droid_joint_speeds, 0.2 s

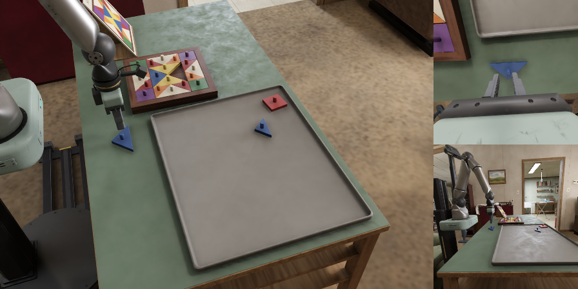R joints 7 17 -5 140 4 23 -16, 355 -67 69, 0 0 -100, 1 -100 0, 28. Torso joints 484. Base. Camera 394 -947 800, 18 68 -71, 95 -30 -5

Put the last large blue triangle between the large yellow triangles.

[0.16, 0.23, 0.05, 0.06, 0.09, -0.30, -0.18, 0.75, 0.000, 0.000, 0.000, 0.00]
